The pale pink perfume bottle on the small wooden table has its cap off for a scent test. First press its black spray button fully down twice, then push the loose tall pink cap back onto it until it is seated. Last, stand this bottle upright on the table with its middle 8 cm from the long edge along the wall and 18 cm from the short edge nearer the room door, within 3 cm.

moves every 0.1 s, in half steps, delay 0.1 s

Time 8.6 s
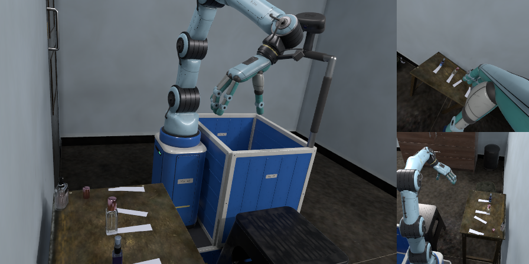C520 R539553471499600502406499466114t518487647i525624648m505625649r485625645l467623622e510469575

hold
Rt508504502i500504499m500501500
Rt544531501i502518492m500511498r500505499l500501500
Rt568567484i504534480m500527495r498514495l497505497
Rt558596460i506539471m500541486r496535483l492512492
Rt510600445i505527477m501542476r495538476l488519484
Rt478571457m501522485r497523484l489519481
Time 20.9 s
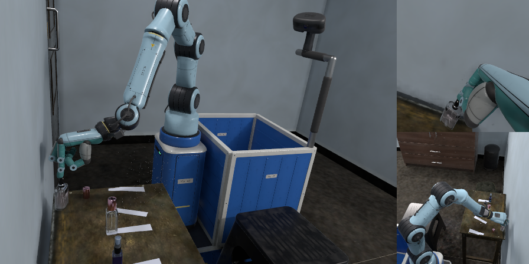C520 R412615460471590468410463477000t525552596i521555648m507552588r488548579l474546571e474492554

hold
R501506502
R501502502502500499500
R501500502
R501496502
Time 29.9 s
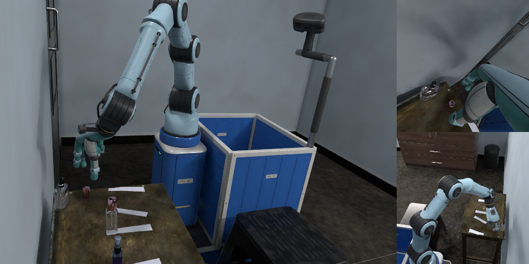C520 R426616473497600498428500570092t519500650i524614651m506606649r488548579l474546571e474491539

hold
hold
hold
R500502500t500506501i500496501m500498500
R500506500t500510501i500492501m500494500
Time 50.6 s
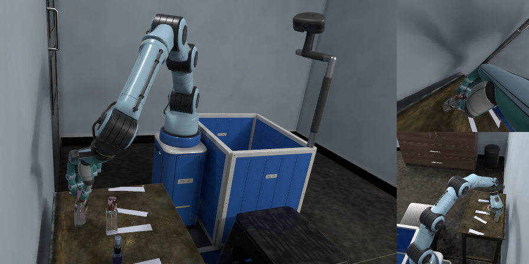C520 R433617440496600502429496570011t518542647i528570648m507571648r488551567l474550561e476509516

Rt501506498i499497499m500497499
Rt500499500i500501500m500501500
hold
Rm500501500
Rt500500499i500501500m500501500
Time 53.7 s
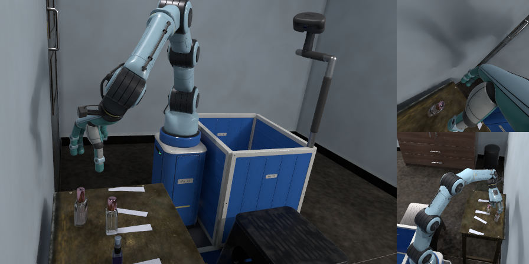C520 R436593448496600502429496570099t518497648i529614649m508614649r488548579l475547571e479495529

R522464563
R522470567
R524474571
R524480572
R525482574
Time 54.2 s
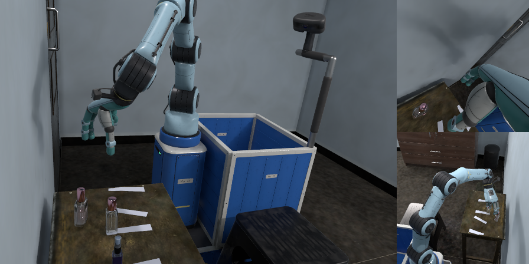C520 R440586460496600502428496570100t518497648i529614649m508614649r488548579l475547571e482486541

R524486572
R523490569
R519492562
R516492554
R512494541
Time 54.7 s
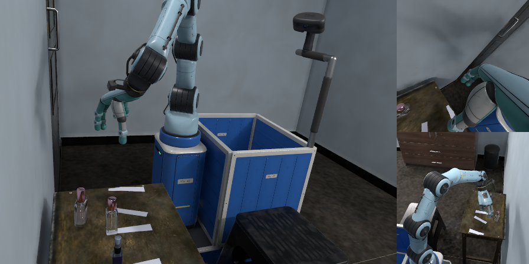C520 R445583475496600502428496570100t518497648i529614649m508614649r488548579l475547571e485479554

R509496529
hold
R502500508
hold
hold
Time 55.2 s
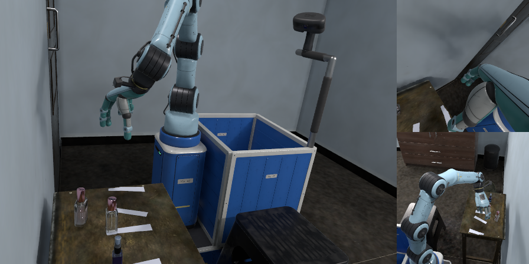C520 R447582480496600502429496570100t518497648i529614649m508614649r488548579l475547571e486477559

hold
hold
hold
hold
hold
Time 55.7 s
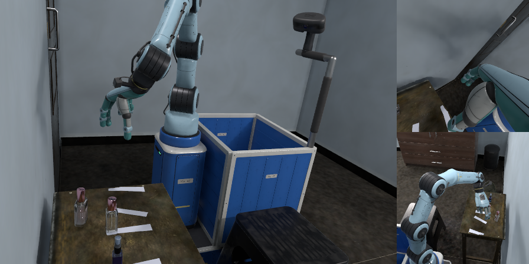C520 R447582481496600503429496570100t518497648i529614649m508614649r488548579l475547571e486477559

hold
hold
hold
hold
hold
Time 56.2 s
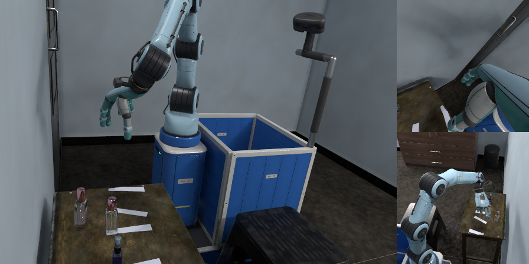C520 R447582481496600503429495570100t518497648i529614649m508614649r488548579l475547571e486477559

done
